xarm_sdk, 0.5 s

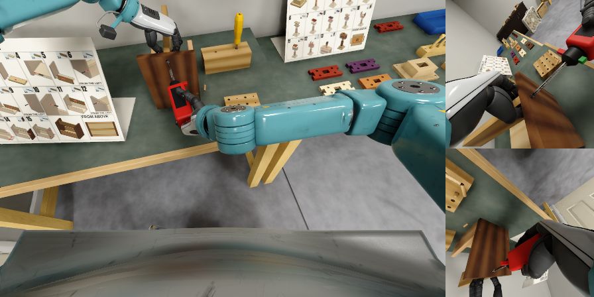R 463 91 988, 93 37 -6, -25 50 -83, 27, tips -15 26 117, 18 62 123, 6 73 125. L 627 157 993, 10 2 -100, -32 95 -1, 11, tips 5 -33 123, 20 -56 125, 1 -60 126. Base. Head 0 62. Camera 126 0 1364, 47 0 -88, 0 -100 0
right.set_servo_cartesian([463.4, 91.4, 987.8, -94.4, 34.1, -71.0])
right.set_gripper_position(239)
right.move_thumb(-14.8, 25.6, 117.4)
right.move_index(18.4, 62.5, 122.9)
right.move_middle(6.5, 72.7, 124.8)
left.set_servo_cartesian([627.2, 157.2, 992.5, -179.5, 5.7, -161.4])
left.set_gripper_position(94)
left.move_thumb(5.3, -32.5, 122.7)
left.move_index(20.3, -56.4, 124.6)
left.move_middle(1.1, -59.7, 126.1)
base.move(0.0, 0.0, 0.0)
head.move(0.0, 62.1)

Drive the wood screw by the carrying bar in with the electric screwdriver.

right.set_servo_cartesian([478.2, 90.8, 992.8, -93.6, 35.3, -72.6])
right.set_gripper_position(120)
right.move_thumb(16.9, 66.4, 104.1)
right.move_index(20.0, 41.7, 114.3)
right.move_middle(4.4, 56.3, 119.7)
left.set_servo_cartesian([615.5, 150.1, 991.0, -180.1, 4.9, -162.8])
left.set_gripper_position(0)
left.move_thumb(20.5, -75.4, 99.9)
left.move_index(19.0, -29.0, 109.1)
left.move_middle(4.7, -41.5, 116.9)
base.move(-0.1, 0.0, 0.0)
